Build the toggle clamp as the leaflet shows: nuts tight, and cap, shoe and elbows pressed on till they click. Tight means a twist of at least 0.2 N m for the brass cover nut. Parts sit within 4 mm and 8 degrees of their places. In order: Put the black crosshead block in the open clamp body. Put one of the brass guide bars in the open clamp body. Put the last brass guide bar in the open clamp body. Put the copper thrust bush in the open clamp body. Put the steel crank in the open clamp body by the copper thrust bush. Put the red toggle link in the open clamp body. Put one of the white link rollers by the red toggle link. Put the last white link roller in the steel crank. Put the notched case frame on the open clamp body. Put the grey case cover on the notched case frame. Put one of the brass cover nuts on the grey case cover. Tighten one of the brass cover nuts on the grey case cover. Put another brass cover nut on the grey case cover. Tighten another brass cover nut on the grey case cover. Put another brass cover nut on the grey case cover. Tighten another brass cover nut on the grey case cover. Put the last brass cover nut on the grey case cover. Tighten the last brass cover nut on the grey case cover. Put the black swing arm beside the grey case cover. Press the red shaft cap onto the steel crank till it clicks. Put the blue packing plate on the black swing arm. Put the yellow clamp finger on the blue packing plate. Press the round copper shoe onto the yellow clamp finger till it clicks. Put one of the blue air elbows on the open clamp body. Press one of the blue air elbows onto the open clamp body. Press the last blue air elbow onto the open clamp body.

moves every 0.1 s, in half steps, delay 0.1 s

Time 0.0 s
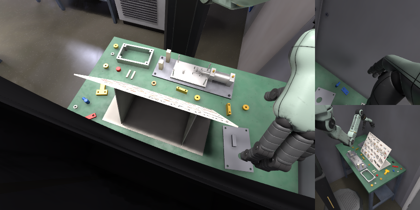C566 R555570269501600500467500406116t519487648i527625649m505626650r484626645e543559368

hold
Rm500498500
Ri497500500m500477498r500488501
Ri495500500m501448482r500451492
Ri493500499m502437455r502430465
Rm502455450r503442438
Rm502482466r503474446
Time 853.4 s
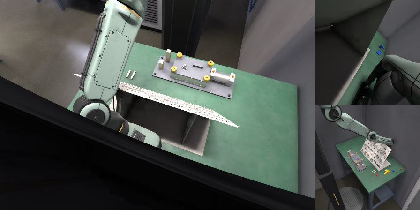C566 R488638270493599491594503466023t519527649i520585650m508552590r486548580e491530344

Rt500506500i500498500
Rt501509498i502490498m500500499r500500499
Rt502517495i503482495m500500496r500500496
Rt502524493i504474493
Rm500500496r500500496
Rm500500496r500500497
Ri504475492m500500496r500500497
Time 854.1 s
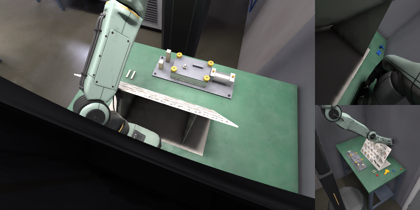C566 R488638270494599491594503466019t520530649i520583651m508552586r486548576e491530344

Rm500500496r500501497
hold
Rm500500496r500501497
R499502502502500501500
Rm500501497r500501497
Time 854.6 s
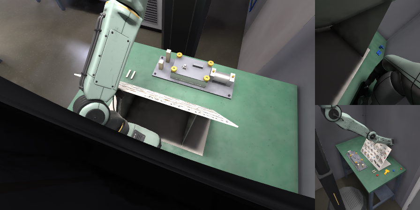C566 R488638270494599491594503466019t520530649i520583651m508552579r486550571e491530344

hold
hold
R500500503m500501499r500501499
R500496503
R500492500
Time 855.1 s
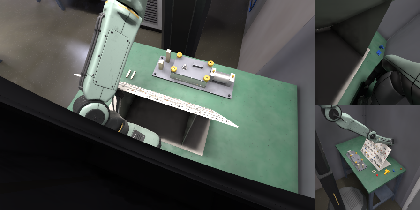C566 R488638270494599491594503466019t521530649i520583651m508553576r486551568e492530345

R500490500
hold
hold
hold
hold
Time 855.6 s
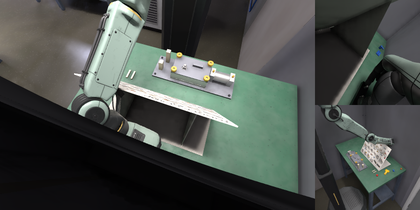C566 R488637270494599491594503466020t521530649i521583651m508554576r486551567e493534347

hold
hold
hold
hold
hold
hold
hold
hold
hold
R500496500
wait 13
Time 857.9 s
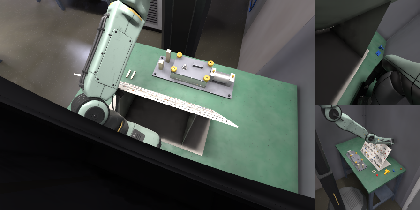C566 R488637270494599491594503466020t521530649i521583651m508554576r486551567e493534348

hold
R500496500500498503500
R500496500500494503500
R500494503498490503500
R500492503496486505500
R501494506498484506500
R498492503497484508500
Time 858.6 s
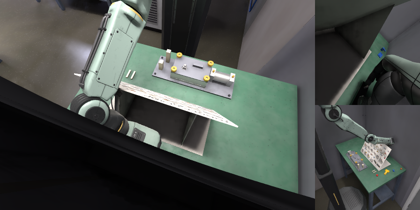C566 R488636271492599490596505471020t521530649i521583651m508554576r486551567e494535348

R500494507497482508500
R500496507497482508500
R498496506496482505500
R499494504496482505500
R495494506496484505500
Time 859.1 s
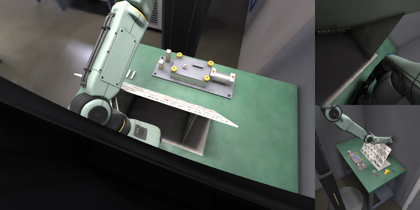C566 R488635272488598484599510489020t521530649i521583651m508554576r486551567e495537350

R493494510496486502500
R486492512496486499500
R478492516495488496500
R474492515495492494500
R472492514496496492500
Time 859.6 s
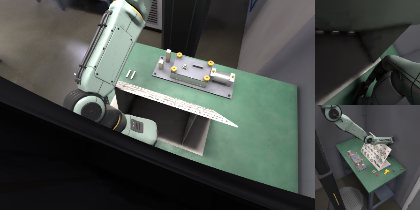C566 R484633274491597478599510503020t521530649i521583651m508554576r486551567e494538352

R469490512499500492500
R466490509499504492500
R465490507499508492500
R467490508500508493500
R466488509501506496500
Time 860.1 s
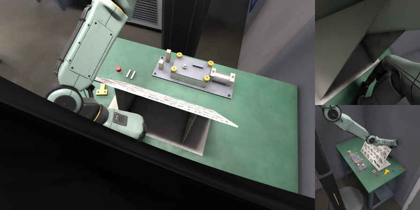C566 R476631277499597475600501501020t521530649i521583651m508554576r486551567e486534351

R465490514501506498500
R466488515503506500500
R468488516504508501500
R469484514506510505500
R471482516509512504500
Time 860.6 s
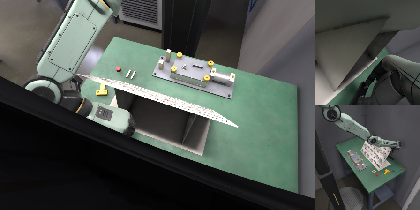C566 R468629281501597477600498496020t521530649i521583651m508554576r486551567e480532353

R472480514509514504500
R471480516511516506500
R471480518509516504500
R468480519506516505500
R466482519506516505500
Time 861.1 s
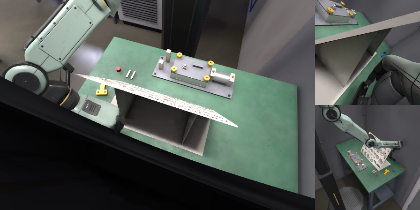C566 R458623286494599486598503481020t521530649i521583651m508554576r486551567e481537359

R464482521505516504500
R462482521503518502500
R462484524503518502500
R464484525503518502500
R466482525502518501500
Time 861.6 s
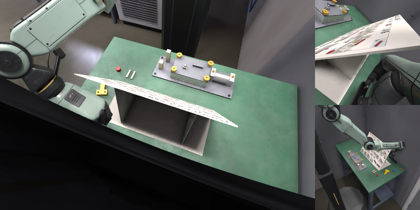C566 R448619292490599491593506465020t521530649i521583651m508554576r486551567e480541365

R466482525502520501500
R464486525503520500500
R465486524503518500500
R465484524502518501500
R469486524502518501500
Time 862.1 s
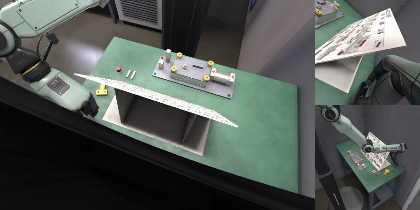C566 R438615299489599495585507449020t521530649i521583651m508554576r486551567e478543371

R471488526502520501500
R471488526502520501500
R469488524499518502500
R469486524499518502500
R472486527502518501500
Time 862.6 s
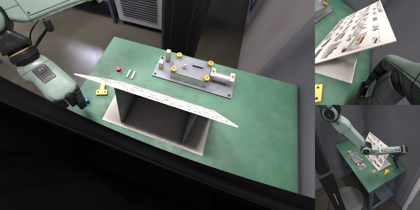C566 R430612306488599497576507435020t521530649i521583651m508554576r486551567e478546377

R476486525502518501500
R480488523502516501500
R486490515500512500500
R491494508500508500500
R496496505
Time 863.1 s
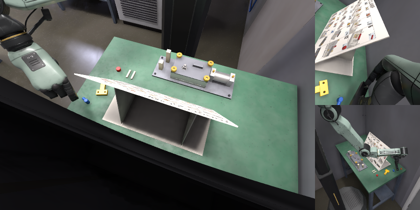C566 R424609313488599499564507423019t521530649i521583651m508554576r486551567e478548382

hold
hold
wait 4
R501496498
hold
hold
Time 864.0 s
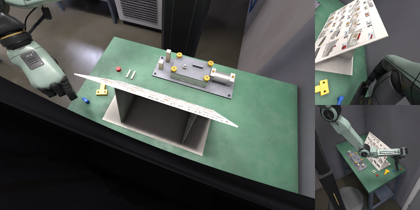C566 R423609313488599499562507422019t521530649i521583651m508554576r486551567e478548382

R502498501
hold
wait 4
R502498501500504500500
R502498504500510500500
R502500507500516500500
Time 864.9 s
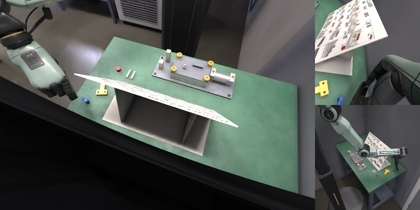C566 R423609313488599499561507421019t521530649i521583651m508554576r486551567e479548383

R503498510500520500500
R506500512500524500500
R506500509500528500500
R506502509500528500500
R504500511500528500500
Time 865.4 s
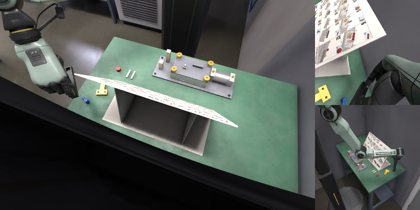C566 R425609316489599501541506409019t521530649i521583651m508554576r486551567e485552387

R504500511500528500500
R504500511500528500500
R504500511500528500500
R506500512500526500500
R507500510500526500500
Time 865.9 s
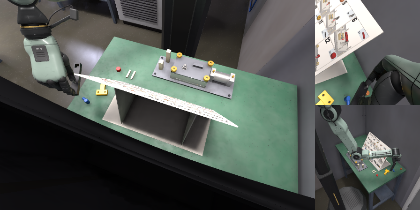C566 R426610319490599504515505401019t520530649i521583651m508554576r486551567e492557392

R506500509500528500500
R504500511500526500500
R503500510500524500500
R504500505500518500500
R505500504500510500500
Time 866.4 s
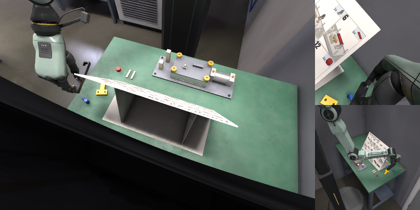C566 R427610321492600505492504400019t520530649i521583651m508554576r486551567e500559397

hold
hold
hold
B493500500
B482500500
B470500500
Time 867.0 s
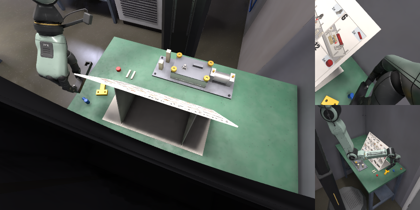C566 R428611322492600505487504401019t520530649i521583651m508554576r486551567e501560399

R503492510 B460500500
B452500500
R502496504500502500500 B447500500
R500498500 B446500500
B450500499
